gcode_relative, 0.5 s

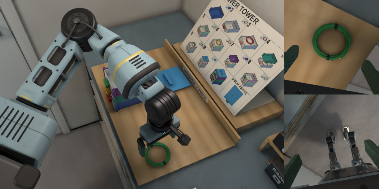R 364 33 1188, 0 0 -100, 0 -100 0, 110. L 423 405 931, -1 0 -100, -67 -74 0, 110. Camera 466 34 1644, -16 61 -78, 97 25 0

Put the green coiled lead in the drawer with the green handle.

T1 G91 G1 X-0.1 Y0.2 Z0.0
T2 G91 G1 X1.5 Y-2.6 Z-9.4 A0.2 B-0.1 C-0.5 S109.9
